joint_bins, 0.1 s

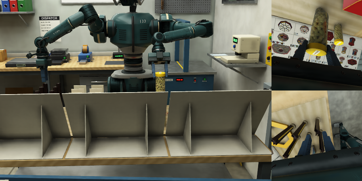R joints 111 -1 118 103 74 60 -2, 357 -503 199, 1 0 -100, -100 1 -1, 32. L joints 93 38 -99 110 -125 74 80, 540 132 252, 58 2 -82, -3 100 1, 50. Torso joints 496. Base. Camera 2002 -12 597, -96 1 -28, 2 100 -1

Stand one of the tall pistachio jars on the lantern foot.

128 128 128 128 128 128 128 73 124 116 127 130 122 135 141 94 128 128 128 128
